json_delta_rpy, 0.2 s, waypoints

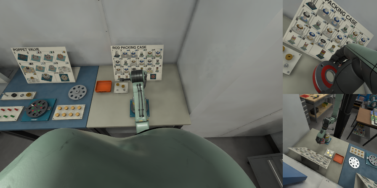R 527 361 154, 1 0 -100, 90 43 1, 88, tips 20 4 149, 28 112 150, 5 112 150, -16 106 145. Base. Head 34 58. Camera 87 39 878, 44 30 -85, 56 -83 0

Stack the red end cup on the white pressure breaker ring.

{"arm": {"position": {"x": -24.9, "y": -16.9, "z": 35.9}, "rotation": {"roll": -0.3, "pitch": 0.4, "yaw": 7.5}, "grip": 0.64, "thumb": {"thumb_x": 3.0, "thumb_y": 33.0, "thumb_z": -3.0}, "index": {"index_x": -2.0, "index_y": -21.0, "index_z": 0.0}, "middle": {"middle_x": 0.5, "middle_y": -11.3, "middle_z": -0.3}, "ring": {"ring_x": 0.0, "ring_y": -0.2, "ring_z": 0.0}}, "head": {"pan": -0.1, "tilt": 0.0}}
